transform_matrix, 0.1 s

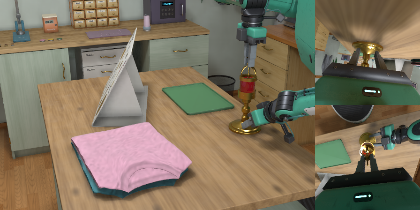R 396 251 240, 0 0 -100, -32 95 0, 15. L 381 282 33, 36 -71 -61, 89 46 0, 45. Camera 639 1604 646, 4 -92 -38, -100 -4 -2
right matrix: -0.947 -0.321 0.003 0.396 -0.321 0.947 0.002 0.251 -0.003 0.001 -1.000 0.240; gripper: 0.015
left matrix: -0.274 0.890 0.364 0.381 0.540 0.455 -0.708 0.282 -0.796 0.003 -0.606 0.033; gripper: 0.045

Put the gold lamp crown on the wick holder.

right matrix: -0.947 -0.322 0.002 0.397 -0.322 0.947 0.001 0.251 -0.002 0.001 -1.000 0.237; gripper: 0.010
left matrix: -0.278 0.891 0.360 0.381 0.550 0.455 -0.700 0.283 -0.787 0.003 -0.617 0.026
